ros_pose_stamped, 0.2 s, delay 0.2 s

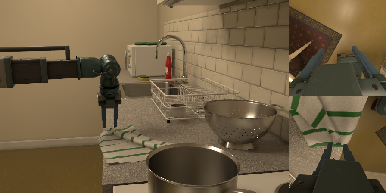R 239 -704 36, 33 3 -94, -8 100 0, 30. L 793 168 23, 0 0 -100, 0 -100 0, 80. Camera -757 -702 361, 97 -13 -22, -14 -99 -1
right_pose: {position: {x: 0.2395, y: -0.7036, z: 0.0363}, orientation: {x: -0.040, y: 0.985, z: 0.006, w: 0.168}}
right_gripper: {position: 0.0298}
left_pose: {position: {x: 0.7935, y: 0.1683, z: 0.0229}, orientation: {x: -1.000, y: 0.000, z: -0.001, w: 0.001}}
left_gripper: {position: 0.0800}

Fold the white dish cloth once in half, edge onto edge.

right_pose: {position: {x: 0.2394, y: -0.7041, z: 0.0439}, orientation: {x: -0.040, y: 0.985, z: 0.006, w: 0.167}}
left_pose: {position: {x: 0.7934, y: 0.1682, z: 0.0307}, orientation: {x: -1.000, y: 0.000, z: -0.001, w: 0.000}}
